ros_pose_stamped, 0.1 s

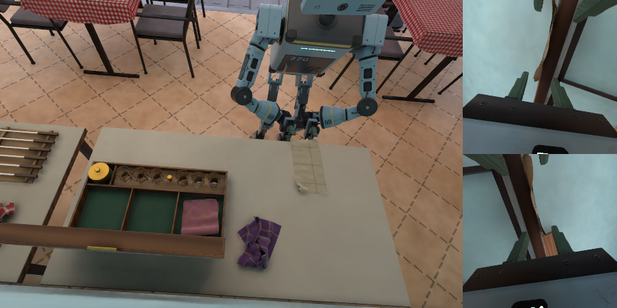R 484 -59 -14, 93 7 36, -36 0 93, 46. L 483 55 -12, 93 -6 36, 36 0 -93, 46. Base. Camera 1213 -401 1022, -50 3 -86, -6 100 6
right_pose: {position: {x: 0.4844, y: -0.0594, z: -0.0137}, orientation: {x: 0.377, y: 0.420, z: 0.598, w: 0.569}}
right_gripper: {position: 0.0464}
left_pose: {position: {x: 0.4829, y: 0.0547, z: -0.0125}, orientation: {x: -0.382, y: 0.418, z: -0.595, w: 0.570}}
left_gripper: {position: 0.0457}
base: {forward: 0.0000, left: 0.0000, turn_left: 0.000}

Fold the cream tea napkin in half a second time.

right_pose: {position: {x: 0.4886, y: -0.0595, z: -0.0132}, orientation: {x: 0.364, y: 0.407, z: 0.606, w: 0.578}}
left_pose: {position: {x: 0.4871, y: 0.0547, z: -0.0129}, orientation: {x: -0.367, y: 0.408, z: -0.602, w: 0.581}}
